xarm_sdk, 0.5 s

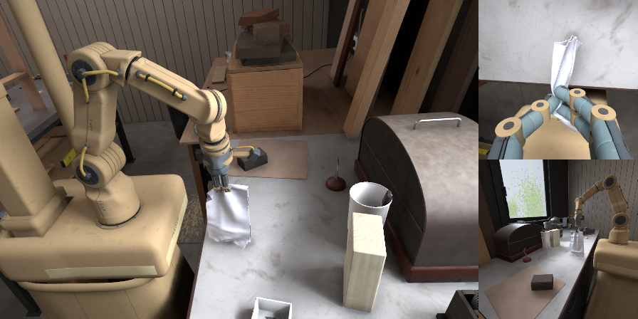R 335 7 213, 1 23 -97, 0 -97 -23, 0, tips 0 -6 123, 10 3 124, -10 4 124. Camera 436 -550 644, -9 84 -54, 99 5 -9
arm.set_servo_cartesian([334.7, 7.3, 213.3, -166.5, -0.4, -0.2])
arm.set_gripper_position(0)
arm.move_thumb(0.0, -6.1, 122.7)
arm.move_index(9.7, 3.0, 123.7)
arm.move_middle(-9.7, 3.7, 123.7)

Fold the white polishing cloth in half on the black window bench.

arm.set_servo_cartesian([334.8, 95.7, 252.2, -175.0, 0.1, -0.2])
arm.move_thumb(0.0, 0.4, 120.1)
arm.move_index(9.7, -2.6, 121.2)
arm.move_middle(-9.7, -2.2, 121.2)
